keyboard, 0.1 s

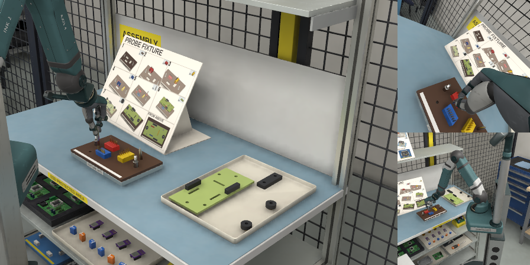R -286 657 1413, 3 100 6, 36 -7 93, 0, tips 15 37 124, 16 55 125, 7 45 63. Base. Camera 1608, 1 42 91, 100 -1 0

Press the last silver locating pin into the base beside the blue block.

> a6 f9 w2 q1
